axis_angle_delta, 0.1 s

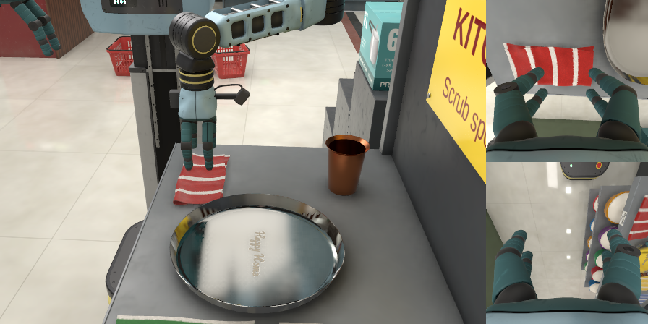R 423 -160 260, 0 0 -100, 0 100 0, 112, tips 19 -66 131, 19 66 131, -19 66 131, -19 -66 131. L 489 186 81, -1 0 -100, 100 5 -1, 63, tips 19 39 131, 19 -41 131, -19 -40 131, -19 40 131. Camera 1264 315 507, -87 -5 -50, -6 100 0

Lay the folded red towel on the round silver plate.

right position: 0.0 0.0 0.0; index: 0.0 0.0 0.0; ring: 0.0 0.0 0.0
left position: 0.9 0.0 -1.6; rotation: 0.05 -0.67 -0.74 0.7; gripper: 4.3; thumb: 0.0 -1.2 0.0; index: 0.0 1.1 0.0; middle: 0.0 1.2 0.0; ring: 0.0 -1.2 0.0
